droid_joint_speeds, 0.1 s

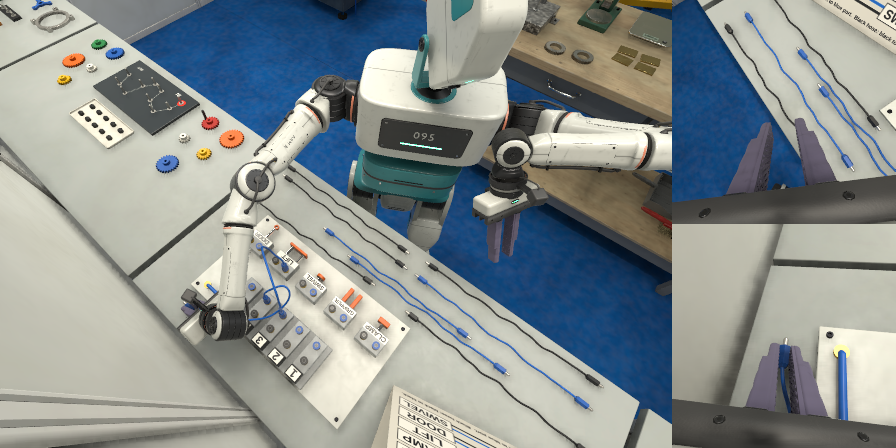R joints 89 25 -125 38 -103 91 135, 569 -515 880, -20 -69 -69, -88 43 -17, 13. L joints 132 45 -102 141 -80 97 -54, 343 219 1057, 39 28 -88, 57 -82 0, 28. Torso joints 350. Base. Camera 737 -93 1767, -48 -9 -87, -19 98 0

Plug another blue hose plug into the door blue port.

[0.40, 0.31, 0.01, 0.59, -0.03, 0.16, 0.12, 1.00, 0.00, 0.00, 0.00, 0.00, 0.00, 0.00, 0.00, 0.78, 0.000, 0.000, 0.000, 0.00]
